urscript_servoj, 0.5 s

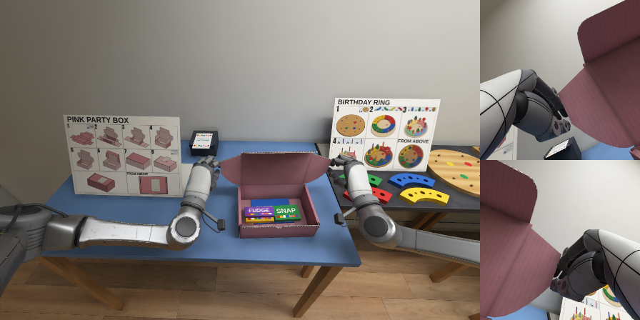R joints 30 72 -70 109 -65 -57 147, 630 -302 959, 85 20 -48, 51 -11 85, 2, tips 17 42 134, 24 60 135, 7 60 135, -11 61 132. L joints 48 47 -88 111 -54 -76 120, 622 76 959, 85 -22 -48, -48 2 -88, 4, tips 17 -40 134, 25 -60 135, 7 -61 136, -11 -61 132. Torso joints 720. Base. Head 0 41. Camera 139 -1 1427, 75 0 -66, 0 -100 0
servoj([0.5247, 1.2631, -1.2205, 1.9056, -1.1283, -1.0027, 2.5574]) # right
rq_move(249) # right
set_thumb([0.017, 0.042, 0.134]) # right
set_index([0.024, 0.060, 0.135]) # right
set_middle([0.007, 0.060, 0.135]) # right
set_ring([-0.011, 0.061, 0.132]) # right
servoj([0.8397, 0.8162, -1.5441, 1.9442, -0.9426, -1.3284, 2.0940]) # left
rq_move(245) # left
set_thumb([0.017, -0.040, 0.134]) # left
set_index([0.025, -0.060, 0.135]) # left
set_middle([0.007, -0.061, 0.136]) # left
set_ring([-0.011, -0.061, 0.132]) # left
set_torso([0.720])
set_base([0.000, 0.000, 0.0000])
set_head([0.0013, 0.7218])

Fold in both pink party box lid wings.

servoj([0.4860, 1.2125, -1.2195, 1.9955, -1.0492, -1.1495, 2.3850]) # right
rq_move(242) # right
set_thumb([0.016, 0.040, 0.134]) # right
set_index([0.025, 0.062, 0.136]) # right
set_middle([0.007, 0.060, 0.136]) # right
servoj([0.8064, 0.7307, -1.5370, 1.9811, -0.9241, -1.4841, 1.9705]) # left
rq_move(244) # left
set_index([0.025, -0.062, 0.135]) # left
set_ring([-0.011, -0.061, 0.131]) # left
set_base([0.000, 0.000, 0.0001])
